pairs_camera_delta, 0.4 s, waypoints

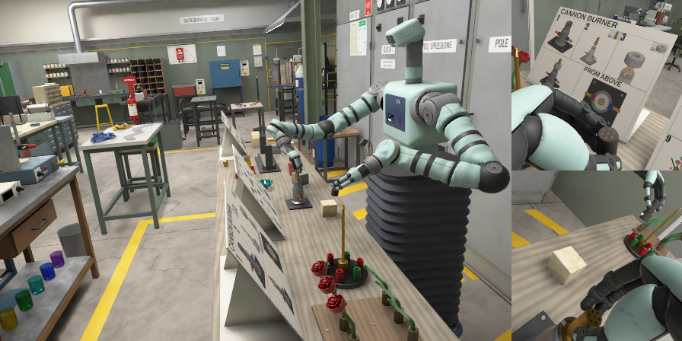R 176 0 1532, 24 92 30, 32 21 -92, 15, tips 12 24 104, 20 51 105, 6 54 106. L 269 48 1205, -67 49 56, 47 -30 83, 12, tips 12 -25 105, 19 -50 105, 4 -50 105. Base. Camera 629, -8 -95 -30

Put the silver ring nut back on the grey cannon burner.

R: position x=+5 y=-39 z=+43 rotation rx=-0.5 ry=-2.5 rz=+2.1 grip=+35 thumb thumb_x=+0 thumb_y=-19 thumb_z=+0 index index_x=+0 index_y=+21 index_z=+0 middle middle_x=+0 middle_y=+21 middle_z=-1 | L: position x=+0 y=+0 z=+0 grip=-12 thumb thumb_x=+1 thumb_y=-15 thumb_z=-5 index index_x=-1 index_y=+7 index_z=-2 middle middle_x=+0 middle_y=+8 middle_z=-4 | base forward=+0 left=+0 turn_left=+0.0
